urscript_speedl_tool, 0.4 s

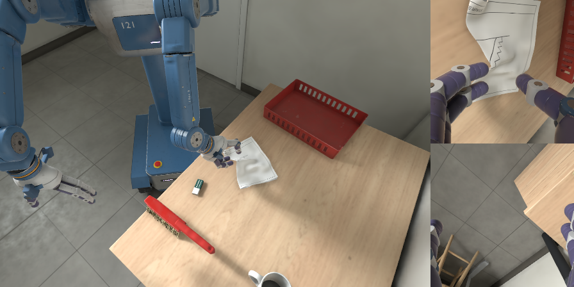R -417 600 275, 0 100 -2, 99 0 13, 126, tips 0 -75 146, 12 74 147, -12 74 147. L 49 700 479, 57 78 26, 68 -63 38, 29, tips 0 23 146, 12 -23 147, -12 -23 147. Camera 799, -1 80 61, 100 2 0

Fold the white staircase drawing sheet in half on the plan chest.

speedl(in_tool([0.000, 0.000, 0.000, 0.00, 0.00, 0.00]), a=5) # right
rq_move(0) # right
set_thumb([0.000, 0.000, 0.000]) # right
set_index([0.000, 0.000, 0.000]) # right
set_middle([0.000, 0.000, 0.000]) # right
speedl(in_tool([0.005, -0.054, 0.044, -0.53, -0.08, 0.17]), a=5) # left
rq_move(194) # left
set_thumb([0.000, 0.000, 0.000]) # left
set_index([0.000, 0.000, 0.000]) # left
set_middle([0.000, 0.000, 0.000]) # left
